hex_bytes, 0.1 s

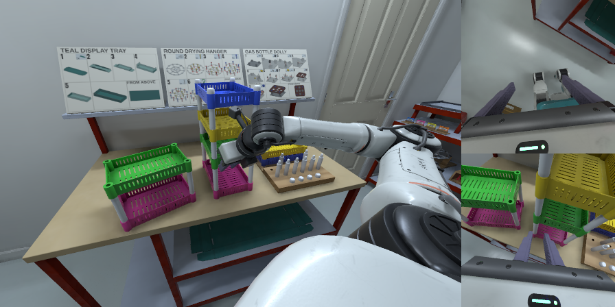R -12 319 471, -33 75 57, 87 0 49, 30. L -238 297 -47, 0 100 0, 63 0 77, 128. Base. Head -51 30. Camera 529, 0 50 87, 100 0 0

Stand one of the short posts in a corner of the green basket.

7A591B82D7D67EC826C4E800800800800800800000800800800800800
